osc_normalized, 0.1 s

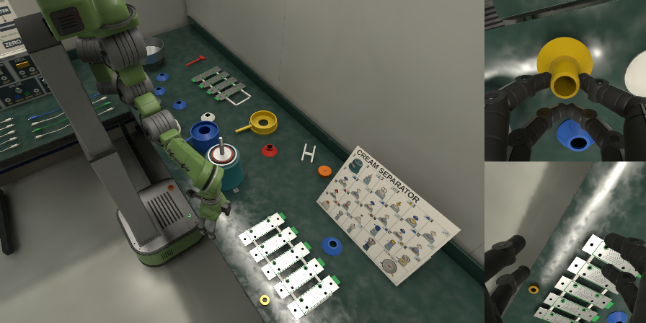R 96 -642 987, 0 0 -100, 86 51 0, 79, tips 19 -47 147, 18 48 147, -18 48 147, -18 -48 147. L 200 400 841, 1 0 -100, 26 97 0, 21, tips 18 18 147, 18 -20 146, -18 -4 146, -18 7 146. Base. Camera -102 -1126 1919, 35 54 -77, 83 -56 -2

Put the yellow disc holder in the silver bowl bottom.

[0.000, 0.000, 0.000, 0.000, 0.000, 0.000, -0.25, 0.000, 0.000, 0.000, 0.000, 0.000, 0.000, 0.000, 0.000, 0.000, 0.000, 0.000, 0.000, 0.010, 0.000, 0.034, 0.000, 0.000, 0.000, 0.90, 0.000, -0.015, -0.006, 0.000, 0.009, -0.006, 0.000, 0.015, -0.006, 0.000, -0.010, -0.006, 0.000, 0.000, 0.000]
